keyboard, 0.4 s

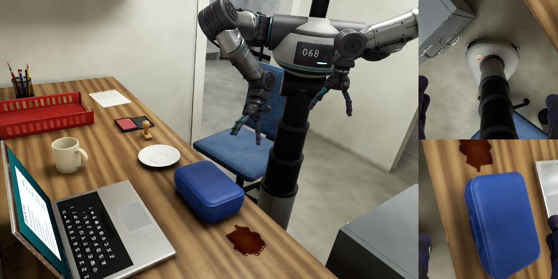R 139 403 769, -22 81 -55, -82 -46 -35, 83, tips 0 -50 96, 8 49 97, -8 49 97. L 347 290 747, 0 100 0, -98 0 20, 83, tips 0 50 96, 8 -49 97, -8 -49 97. Camera 1341, 4 48 88, 100 -7 0

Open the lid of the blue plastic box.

R> d18 f26 s4 k19 e28 l15
